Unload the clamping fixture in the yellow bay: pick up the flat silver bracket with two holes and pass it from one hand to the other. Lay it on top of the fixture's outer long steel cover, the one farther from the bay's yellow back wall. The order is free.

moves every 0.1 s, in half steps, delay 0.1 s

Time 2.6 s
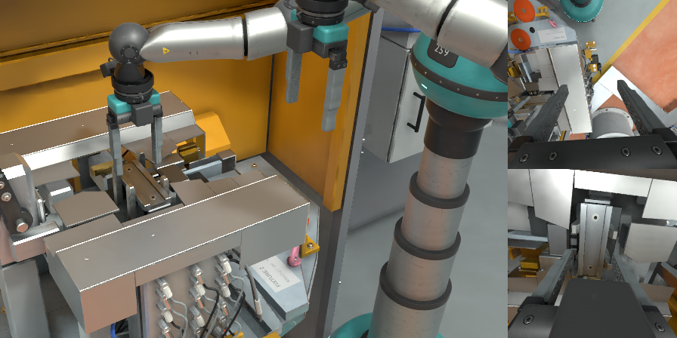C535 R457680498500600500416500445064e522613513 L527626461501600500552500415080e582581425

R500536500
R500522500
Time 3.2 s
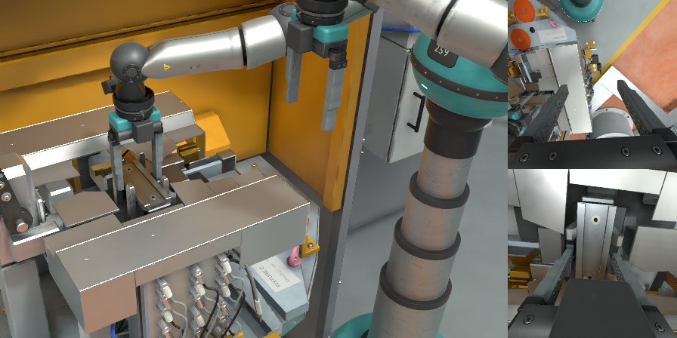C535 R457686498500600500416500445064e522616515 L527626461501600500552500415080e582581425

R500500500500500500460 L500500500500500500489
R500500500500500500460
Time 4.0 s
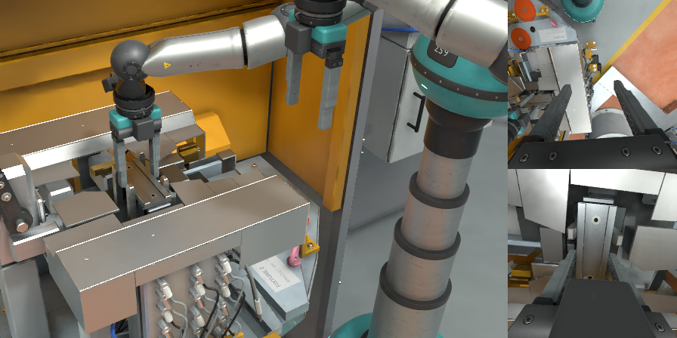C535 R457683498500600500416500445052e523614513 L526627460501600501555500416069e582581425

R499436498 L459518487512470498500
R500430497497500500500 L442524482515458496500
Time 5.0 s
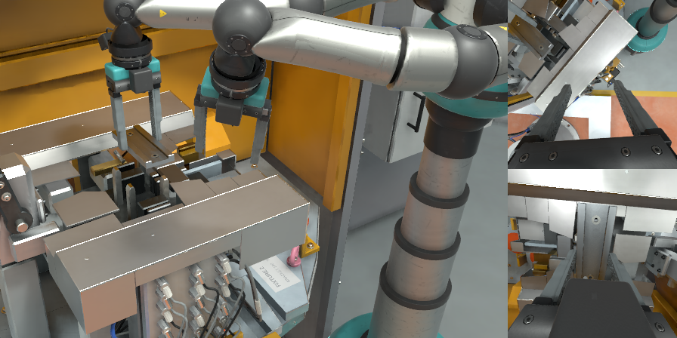C535 R461661489507599489416500446052e523602510 L495639450492594534599510496069e566592438

R528496439492500496500 L454520488519444495500
R532498431492500496500 L458520492519444495500
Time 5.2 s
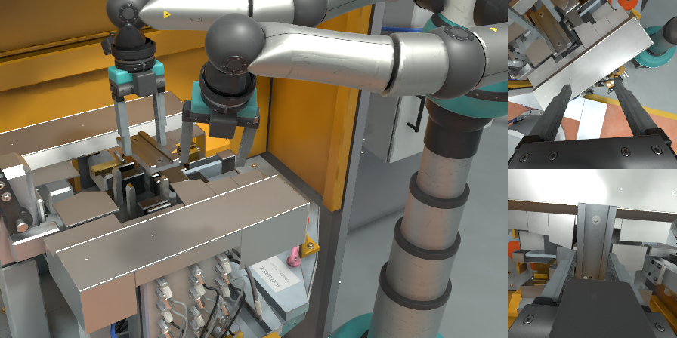C535 R464660483508599486416499446052e525602508 L490641449486591538598508517069e564594441

R534498424492500493500 L463520496520446497500
R532498428492500493500 L473518498517452496500
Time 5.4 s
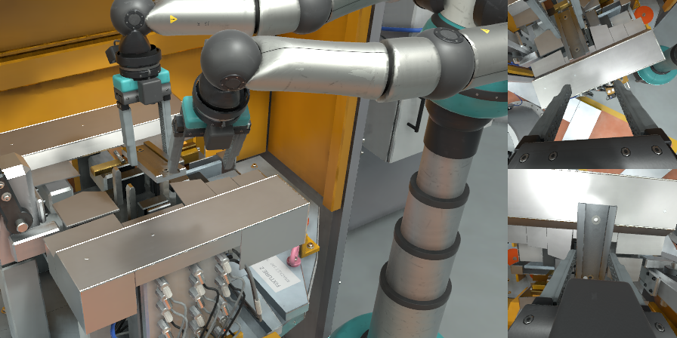C535 R468660475510598484416500446052e525602508 L486643448479589542593504537069e563596442

R525498439492500496500 L480518501513462497500
R523498451493502498500 L485516504507478499500
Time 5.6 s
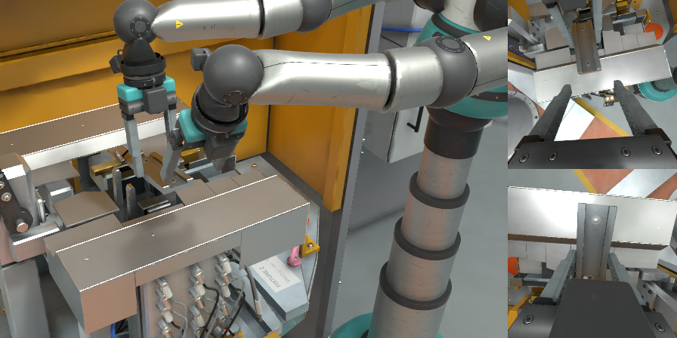C535 R471660468512597481416500446052e525601508 L484645448474587543586500551069e565598440

R517498463495502497500 L491516505
R508498478496500498500 L495508504
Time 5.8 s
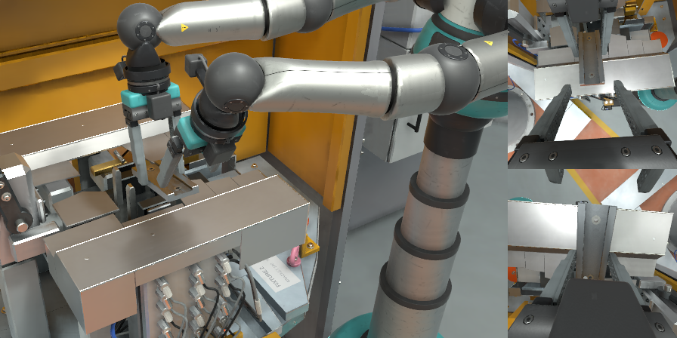C535 R473660464513597479415500447052e525601508 L483647449473586543584500554069e565599440

R501498494
hold
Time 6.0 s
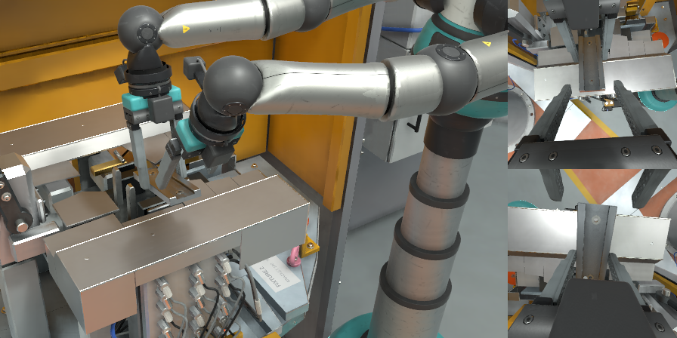C535 R473660463513597478415500447052e525601508 L483647449473586543584500554069e564599440

hold
L493516508
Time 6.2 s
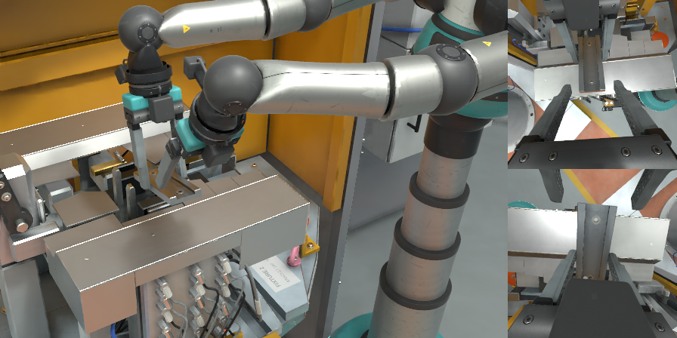C535 R473660463513597478415499447052e525601508 L483647449473586543584500554069e565599440

L485534517
L485542522500502500500
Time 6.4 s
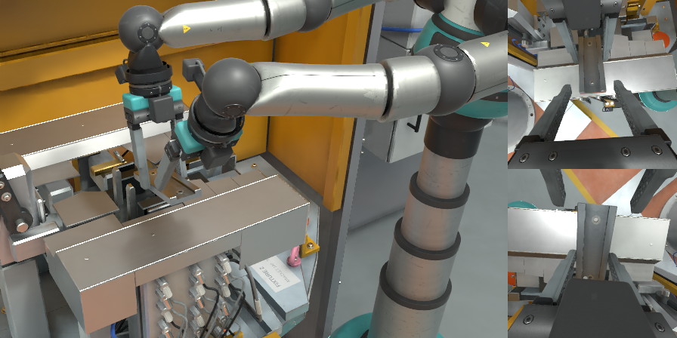C535 R473660463513597478415499447052e525601508 L481651451473586543584500553069e563600442

L487536518
L490528513
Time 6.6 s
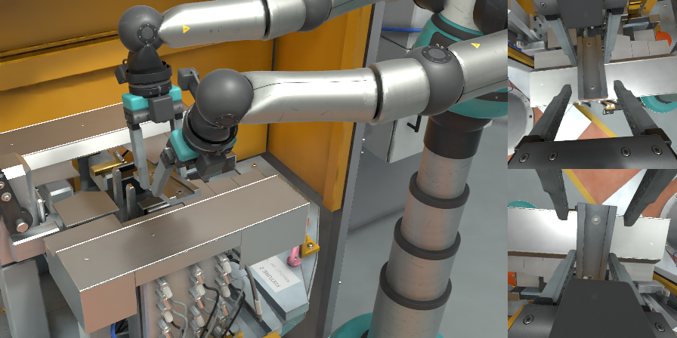C535 R473660463513597478415500447052e525601508 L480655453473586543585500553069e561602445

L495518509
L498508504
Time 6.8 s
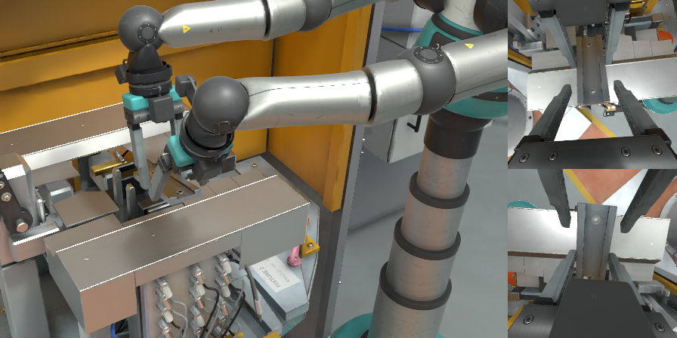C535 R473660463513597478415500447052e525601508 L479657454473586543585500553069e560603447

hold
hold
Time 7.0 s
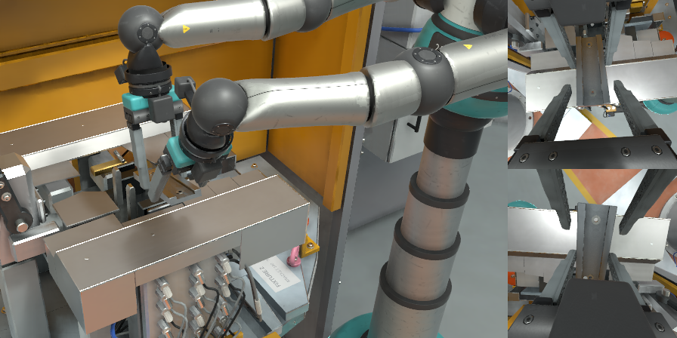C535 R473660463513597478415500447052e525601508 L479657454473586543585500553069e560603447

L500500500500500500460
L498500501500500500460
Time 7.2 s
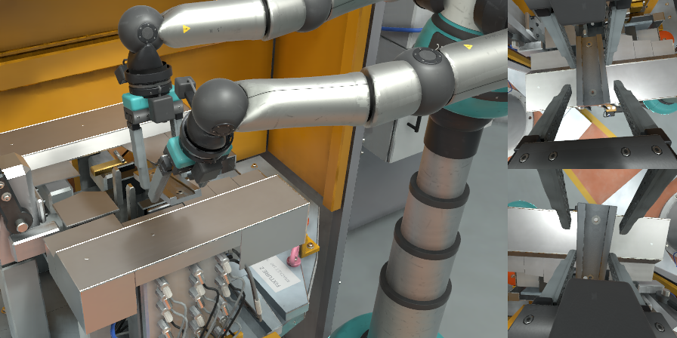C535 R473660463513597478415500447052e525601508 L479657454473586543585500553063e560603447

L498500501500500500460
L500498500500500500460
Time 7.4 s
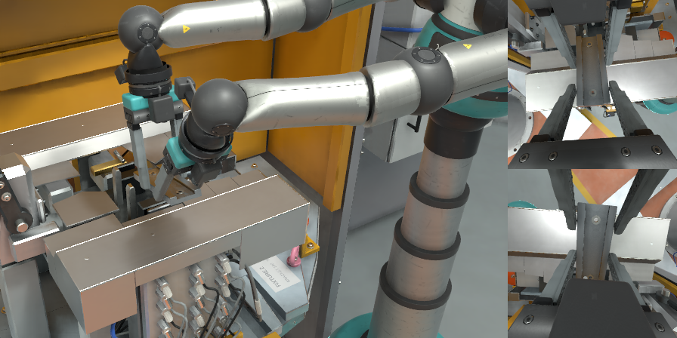C535 R473660463513597478415499447052e525601508 L479657454473586543585500553052e560603448

L500498500501500502490
L500498500501500502490
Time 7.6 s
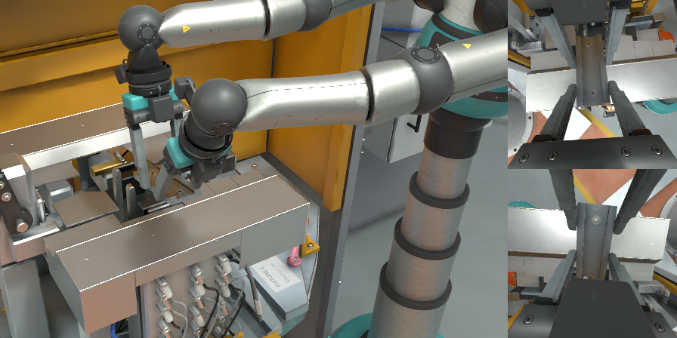C535 R473660463513597478415499447052e525601508 L479657454473586543585500553052e560603447

L500500500500500500490
hold
